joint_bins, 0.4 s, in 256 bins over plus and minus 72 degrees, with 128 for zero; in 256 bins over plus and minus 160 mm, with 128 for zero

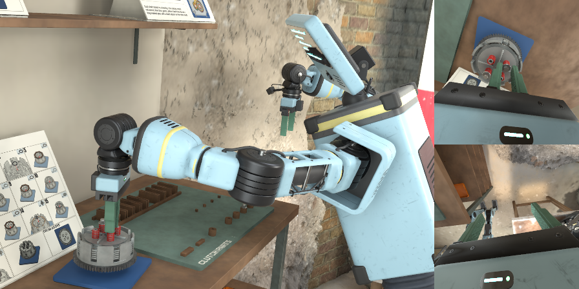R joints 138 70 -91 115 -74 104 -140, 417 -359 191, 0 0 -100, 11 -99 0, 100. L joints 132 78 -98 74 -89 99 -162, 459 623 125, 0 0 -100, -38 93 0, 20. Torso joints 410. Base. Camera -226 1566 602, 42 -88 -24, -89 -45 9

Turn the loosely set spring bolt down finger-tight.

128 128 128 128 128 128 128 232 127 128 129 128 128 128 143 44 128 128 128 128
